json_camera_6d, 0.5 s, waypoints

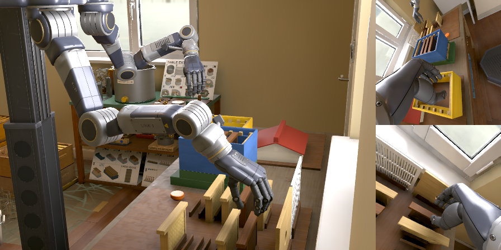R 141 180 996, 9 94 33, 94 2 -34, 28, tips 15 25 124, 21 68 126, 5 69 125, -13 69 122, -27 71 110. L 10 -135 1737, 3 96 27, -14 -27 95, 29, tips 15 -25 124, 21 -69 126, 4 -69 126, -12 -69 121, -28 -71 109. Base. Camera 605, -2 -96 -28
{"right": {"position": [0.141, 0.180, 0.996], "rotation": [0.330, -0.340, 0.881, 0.939, 0.025, -0.342], "gripper": 0.028, "thumb": [0.015, 0.025, 0.124], "index": [0.021, 0.068, 0.126], "middle": [0.005, 0.069, 0.125], "ring": [-0.013, 0.069, 0.122], "little": [-0.027, 0.071, 0.110]}, "left": {"position": [0.010, -0.135, 1.737], "rotation": [-0.990, 0.064, -0.123, -0.136, -0.269, 0.954], "gripper": 0.029, "thumb": [0.015, -0.025, 0.124], "index": [0.021, -0.069, 0.126], "middle": [0.004, -0.069, 0.126], "ring": [-0.012, -0.069, 0.121], "little": [-0.028, -0.071, 0.109]}, "base": [0.000, 0.000, 0.000]}

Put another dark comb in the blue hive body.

{"right": {"position": [0.135, 0.202, 0.988], "rotation": [0.332, -0.336, 0.881, 0.938, 0.022, -0.345], "gripper": 0.028, "thumb": [0.015, 0.025, 0.124], "index": [0.021, 0.068, 0.126], "middle": [0.005, 0.069, 0.125], "ring": [-0.013, 0.069, 0.122], "little": [-0.027, 0.071, 0.110]}, "left": {"position": [0.010, -0.135, 1.737], "rotation": [-0.990, 0.063, -0.123, -0.136, -0.268, 0.954], "gripper": 0.029, "thumb": [0.015, -0.025, 0.124], "index": [0.021, -0.069, 0.126], "middle": [0.004, -0.069, 0.126], "ring": [-0.012, -0.069, 0.122], "little": [-0.028, -0.071, 0.109]}, "base": [0.000, 0.000, 0.000]}
